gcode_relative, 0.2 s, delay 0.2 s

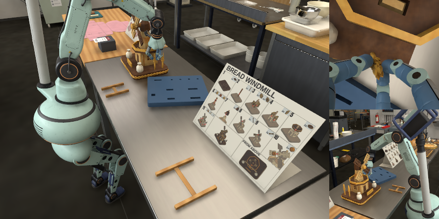R 434 -128 112, 19 25 -95, 86 -52 3, 9, tips 0 -25 146, 5 2 148, -7 2 148. Base. Camera -423 -1042 690, 56 56 -61, 70 -71 0

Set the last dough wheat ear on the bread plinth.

G91 G1 X0.0 Y0.0 Z0.0 A0.0 B0.0 C0.0 S6.3
M100 (thumb) 0.0 -3.7 0.6
M100 (index) 6.6 4.4 3.2
M100 (middle) -7.0 4.2 3.3
